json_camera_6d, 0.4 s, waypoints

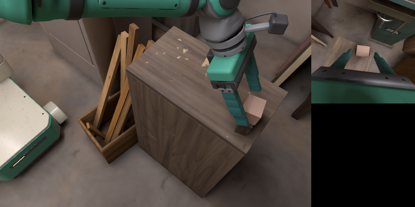R 209 -1 557, 45 63 64, -46 77 -44, 89. Camera 1248, 0 -50 -87
{"arm": {"position": [0.209, -0.001, 0.557], "rotation": [0.767, 0.094, -0.634, -0.457, 0.774, -0.438], "gripper": 0.089}}

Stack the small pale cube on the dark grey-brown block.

{"arm": {"position": [0.169, -0.046, 0.526], "rotation": [0.771, 0.096, -0.630, -0.456, 0.773, -0.440], "gripper": 0.128}}
